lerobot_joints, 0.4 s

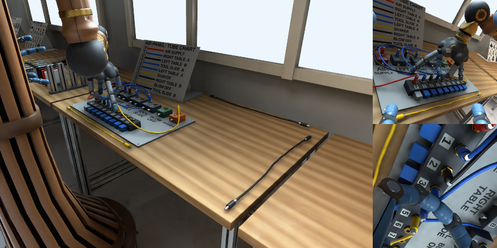R joints -83 -12 25 108 5 -96 74, 305 54 77, 1 0 -100, 97 -25 0, 0, tips 0 -5 160, 121 0 174, 0 8 160, -130 0 170. L joints 13 -56 33 98 126 -90 33, 122 297 244, 84 -55 2, -19 -26 95, 195, tips 0 110 179, 110 0 179, 0 -109 179, -109 0 179. Torso joints 623. Camera -220 -1006 505, 63 64 -44, 72 -70 0
{"right_j1.pos": -82.8, "right_j2.pos": -12.5, "right_j3.pos": 24.6, "right_j4.pos": 107.7, "right_j5.pos": 5.1, "right_j6.pos": -96.0, "right_j7.pos": 73.7, "right_grip.pos": 0, "right_thumb_x.pos": 0.0, "right_thumb_y.pos": -5.2, "right_thumb_z.pos": 160.4, "right_index_x.pos": 121.4, "right_index_y.pos": 0.1, "right_index_z.pos": 174.5, "right_middle_x.pos": 0.2, "right_middle_y.pos": 7.9, "right_middle_z.pos": 160.4, "right_ring_x.pos": -130.3, "right_ring_y.pos": 0.0, "right_ring_z.pos": 170.2, "left_j1.pos": 13.0, "left_j2.pos": -55.7, "left_j3.pos": 33.0, "left_j4.pos": 97.7, "left_j5.pos": 125.8, "left_j6.pos": -89.8, "left_j7.pos": 33.5, "left_grip.pos": 100, "left_thumb_x.pos": 0.0, "left_thumb_y.pos": 109.8, "left_thumb_z.pos": 178.6, "left_index_x.pos": 110.1, "left_index_y.pos": 0.0, "left_index_z.pos": 178.6, "left_middle_x.pos": 0.0, "left_middle_y.pos": -109.4, "left_middle_z.pos": 179.4, "left_ring_x.pos": -109.3, "left_ring_y.pos": 0.0, "left_ring_z.pos": 179.3, "t1.pos": 622.7}

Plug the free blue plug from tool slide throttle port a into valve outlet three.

{"right_j1.pos": -82.6, "right_j2.pos": -12.6, "right_j3.pos": 24.4, "right_j4.pos": 108.4, "right_j5.pos": 5.1, "right_j6.pos": -96.8, "right_j7.pos": 73.7, "right_grip.pos": 0, "right_thumb_x.pos": 0.0, "right_thumb_y.pos": -3.3, "right_thumb_z.pos": 160.6, "right_index_x.pos": 121.1, "right_index_y.pos": 0.1, "right_index_z.pos": 174.7, "right_middle_x.pos": 0.2, "right_middle_y.pos": 3.5, "right_middle_z.pos": 159.7, "right_ring_x.pos": -132.4, "right_ring_y.pos": 0.0, "right_ring_z.pos": 169.1, "left_j1.pos": 13.0, "left_j2.pos": -55.7, "left_j3.pos": 33.0, "left_j4.pos": 97.9, "left_j5.pos": 125.9, "left_j6.pos": -89.8, "left_j7.pos": 33.5, "left_grip.pos": 100, "left_thumb_x.pos": 0.0, "left_thumb_y.pos": 110.3, "left_thumb_z.pos": 178.7, "left_index_x.pos": 110.2, "left_index_y.pos": 0.0, "left_index_z.pos": 178.5, "left_middle_x.pos": 0.0, "left_middle_y.pos": -109.8, "left_middle_z.pos": 179.2, "left_ring_x.pos": -109.9, "left_ring_y.pos": 0.0, "left_ring_z.pos": 179.5, "t1.pos": 622.2}
